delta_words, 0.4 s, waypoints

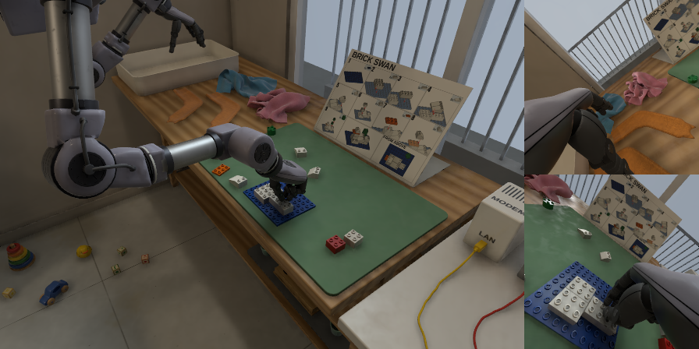R 51 579 685, 0 100 2, 81 -1 58, 1, tips 15 40 124, 21 56 126, 5 56 125, -11 40 66, -27 38 59. L -268 369 1258, 0 100 0, -82 0 -58, 96, tips 15 12 123, 26 -105 124, 5 -106 125, -16 -106 122, -40 -102 103. Base. Camera 631, -1 60 80, 100 1 0

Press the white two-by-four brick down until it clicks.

R left 3 down 15 near 1 tipaway 0 open 2t499498500i500500500m500500501r500500500l500500500 L left 1t500500500i500500500m500500500l500500500 B500500500
